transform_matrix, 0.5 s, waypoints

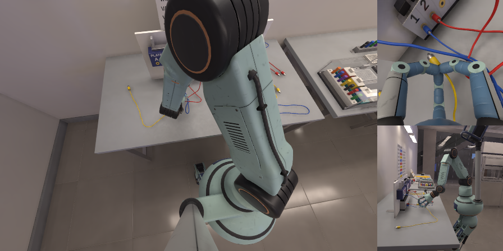R 470 190 61, 74 -16 -66, -67 -24 -70, 1, tips 0 -9 130, 8 2 133, -9 2 133. Base. Head -9 68. Camera 28 201 661, 37 -6 -93, -16 -99 0
matrix: 0.043 -0.675 0.737 0.470 -0.958 -0.237 -0.160 0.190 0.283 -0.699 -0.657 0.061; gripper: 0.001; thumb: 0.000 -0.009 0.130; index: 0.008 0.002 0.133; middle: -0.009 0.002 0.133
base: 0.000 0.000 0.000
head: -0.160 1.189

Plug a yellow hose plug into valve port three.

matrix: 0.005 -0.678 0.735 0.506 -0.978 -0.158 -0.139 0.093 0.210 -0.718 -0.663 0.049; gripper: 0.000; thumb: 0.000 -0.004 0.127; index: -0.006 -0.004 0.122; middle: 0.006 -0.003 0.122
